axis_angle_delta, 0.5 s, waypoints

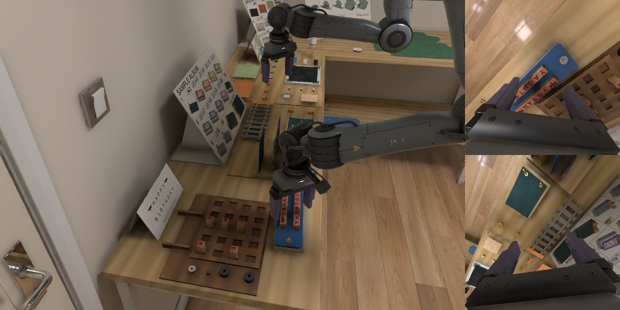R 340 -272 210, 0 0 -100, 71 71 0, 94. L 240 257 74, 0 0 -100, 80 60 0, 90. Base. Camera 238 953 735, 18 -79 -58, -98 -20 -2

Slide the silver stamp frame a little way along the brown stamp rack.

right position: 0.0 0.0 0.0
left position: 0.2 -3.9 -0.4; rotation: -0.01 0.00 -1.00 28.4
base: 0.0 0.0 0.0
